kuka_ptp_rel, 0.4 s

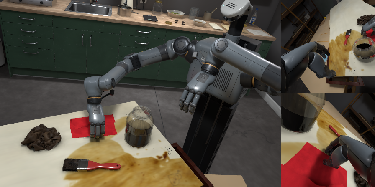R joints 30 54 -26 92 81 -66 -35, 611 -264 927, 1 0 -100, 53 85 1, 21, tips 17 28 124, 25 65 125, 6 65 125, -14 65 121. L joints 91 65 -57 122 -103 95 -101, 439 47 1188, 0 0 -100, -100 -5 1, 58, tips 17 -10 124, 27 -84 125, 6 -84 125, -16 -84 121. Torso joints 704. Camera 1177 343 1684, -69 -49 -53, -65 75 14

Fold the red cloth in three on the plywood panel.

R: PTP_REL {A1 -0.73, A2 0.60, A3 0.49, A4 0.57, A5 0.39, A6 -0.02, A7 -0.24}
R: GRIP(1.3)
R: SET_thumb({thumb_x 0.0, thumb_y 4.3, thumb_z 0.2})
R: SET_index({index_x -0.5, index_y -6.7, index_z 0.2})
R: SET_middle({middle_x 0.0, middle_y -5.8, middle_z 0.1})
R: SET_ring({ring_x 0.5, ring_y -5.7, ring_z 0.1})
L: GRIP(57.7)
